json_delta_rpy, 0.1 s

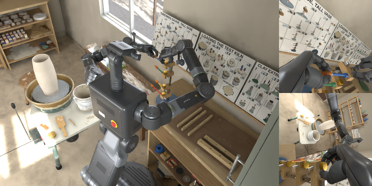R 464 48 392, 39 22 -89, -51 86 -1, 18, tips 14 31 124, 24 65 125, 6 63 125, -10 40 61, -21 39 55. L 497 178 363, -22 -93 -30, -97 23 0, 8, tips 15 -35 125, 24 -57 126, 6 -59 125, -10 -43 56, -22 -41 51. Base. Camera -620 -736 1315, 54 51 -67, 69 -73 0

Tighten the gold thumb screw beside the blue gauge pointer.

{"right": {"position": {"x": 0.0, "y": 0.5, "z": -0.1}, "rotation": {"roll": 0.1, "pitch": 0.1, "yaw": -8.4}, "grip": 0.04, "ring": {"ring_x": 0.1, "ring_y": -0.1, "ring_z": -1.8}}, "left": {"grip": 0.00}}
